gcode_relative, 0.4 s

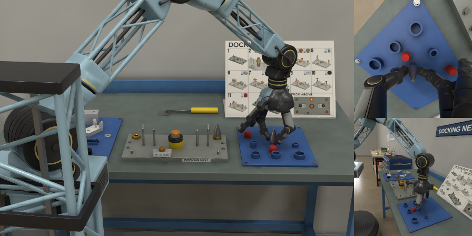R 581 -566 41, 0 0 -100, 60 80 0, 18, tips 0 -22 175, 30 111 168, 0 19 177, -30 112 167. Base. Camera -911 -462 750, 91 13 -40, 14 -99 -1

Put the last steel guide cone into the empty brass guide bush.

G91 G1 X0.1 Y-0.2 Z4.4 A0.0 B0.0 C0.0 S3.7
M100 (index) 0.0 -7.6 4.5
M100 (ring) 0.0 -10.2 5.9
